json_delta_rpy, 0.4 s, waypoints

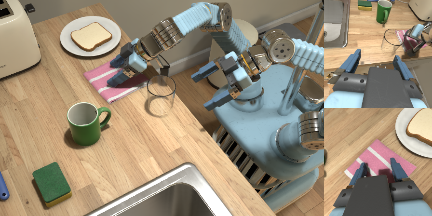R 647 -174 931, 58 -38 -72, -55 -84 0, 69. L 504 76 1010, 81 -23 -54, -28 -96 0, 94. Camera 992 615 1813, -35 -53 -77, -85 52 3

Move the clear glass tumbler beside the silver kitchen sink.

{"right": {"position": {"x": -1.2, "y": 7.3, "z": -1.6}, "rotation": {"roll": 0.5, "pitch": 0.1, "yaw": 26.2}}, "left": {"position": {"x": 16.8, "y": -42.3, "z": 11.1}, "rotation": {"roll": 0.0, "pitch": 0.2, "yaw": -4.0}}}
